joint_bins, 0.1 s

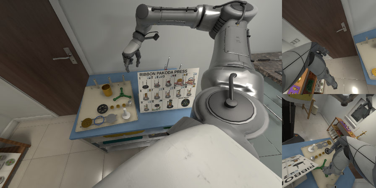R joints 83 83 -72 111 134 -68 -58, 539 -281 305, 0 -1 -100, -13 99 -1, 37, tips 13 14 134, 16 87 135, 7 47 80, -11 44 71. L joints 62 69 -19 124 75 -106 57, 583 313 465, 0 0 -100, -100 0 0, 104, tips 9 10 133, 25 -112 135, 7 -113 135, -11 -113 131. Torso joints 749. Base. Head -35 50. Camera 118 -44 642, 52 -37 -77, -57 -82 0

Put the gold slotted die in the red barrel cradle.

132 116 126 130 125 131 131 90 128 128 128 128 128 128 128 128 128 128 128 128 128 128 128 128 128 128 128 255 128 128 128 128 128 128 128 128 128 128 128 128 127 128 128 128 128 128
